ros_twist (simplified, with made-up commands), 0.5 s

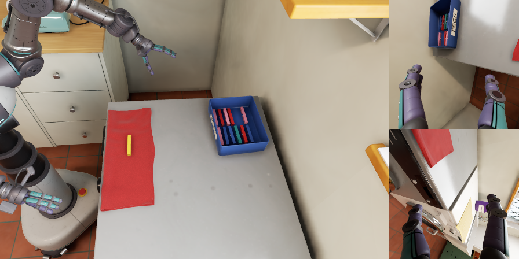R 413 -28 117, 77 39 -50, 44 23 87, 83, tips 0 -51 96, 8 50 97, -8 50 97. L 310 470 179, 65 31 -69, -47 -55 -69, 83, tips 0 50 96, 8 -49 97, -8 -49 97. Camera 786 -18 776, -32 48 -81, 78 62 6

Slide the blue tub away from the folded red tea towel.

right_twist: {linear: {x: 0.000, y: 0.000, z: 0.000}, angular: {x: 0.00, y: 0.00, z: 0.00}}
right_gripper: {position: 0.083}
right_thumb: {thumb_x: 0.000, thumb_y: 0.000, thumb_z: 0.000}
right_index: {index_x: 0.000, index_y: 0.000, index_z: 0.000}
right_middle: {middle_x: 0.000, middle_y: 0.000, middle_z: 0.000}
left_twist: {linear: {x: -0.009, y: -0.002, z: 0.003}, angular: {x: 0.00, y: 0.00, z: 0.00}}
left_gripper: {position: 0.083}
left_thumb: {thumb_x: 0.000, thumb_y: 0.000, thumb_z: 0.000}
left_index: {index_x: 0.000, index_y: 0.000, index_z: 0.000}
left_middle: {middle_x: 0.000, middle_y: 0.000, middle_z: 0.000}
